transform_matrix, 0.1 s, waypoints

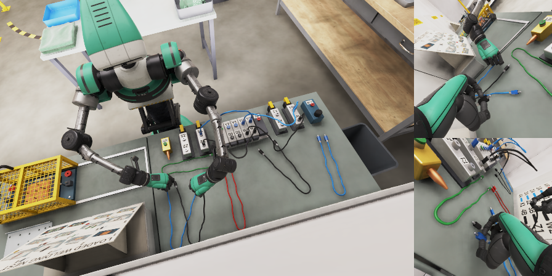R 597 10 34, 27 1 -96, -3 100 0, 2, tips 17 34 106, 19 58 108, 7 45 63, -10 43 56, -22 42 51. L 679 185 150, 14 0 -99, 3 100 0, 3, tips 18 -34 106, 18 -58 108, 7 -45 63, -10 -43 56, -22 -42 51. Base. Camera 888 234 992, -46 3 -89, 25 96 -9
right matrix: -0.963 -0.029 0.266 0.597 -0.027 1.000 0.009 0.010 -0.267 0.002 -0.964 0.034; gripper: 0.002; thumb: 0.017 0.034 0.106; index: 0.019 0.058 0.108; middle: 0.007 0.045 0.063; ring: -0.010 0.043 0.056; little: -0.022 0.042 0.051
left matrix: -0.990 0.035 0.138 0.679 0.035 0.999 -0.003 0.185 -0.138 0.002 -0.990 0.150; gripper: 0.003; thumb: 0.018 -0.034 0.106; index: 0.018 -0.058 0.108; middle: 0.007 -0.045 0.063; ring: -0.010 -0.043 0.056; little: -0.022 -0.042 0.051
base: 0.000 0.000 0.000

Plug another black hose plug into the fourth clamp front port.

right matrix: -0.961 -0.096 0.260 0.596 -0.091 0.995 0.031 -0.014 -0.262 0.006 -0.965 0.011; gripper: 0.000; thumb: 0.019 0.050 0.097; index: 0.021 0.043 0.098; little: -0.021 0.042 0.051
left matrix: -0.991 0.032 0.131 0.679 0.032 0.999 -0.001 0.186 -0.131 0.003 -0.991 0.150; gripper: 0.000; thumb: 0.018 -0.040 0.103; index: 0.019 -0.051 0.103; ring: -0.011 -0.043 0.056; little: -0.021 -0.042 0.050
